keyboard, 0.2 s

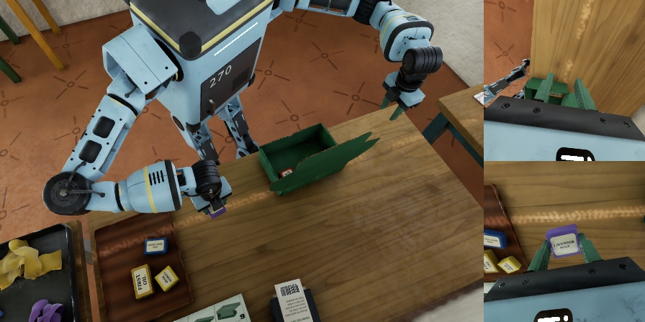R -113 884 323, -1 100 0, 87 1 50, 53. L 450 770 596, 0 100 0, 39 0 -92, 40. Base. Camera 999, -3 88 48, 100 3 0

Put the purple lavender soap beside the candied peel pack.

R> d38 r3 w40 e1 x11
